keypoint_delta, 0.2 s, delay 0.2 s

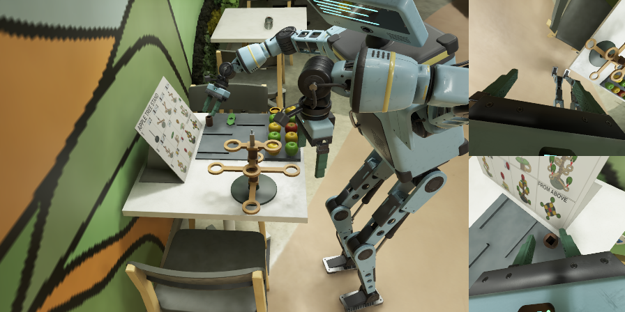R -170 935 1549, -47 75 -47, -71 1 71, 48. L 151 572 718, 0 100 0, -20 0 98, 110. Base. Camera 1749, -3 61 79, 100 5 0

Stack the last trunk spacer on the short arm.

R501508501496500502498500504 L500500500 B500500500
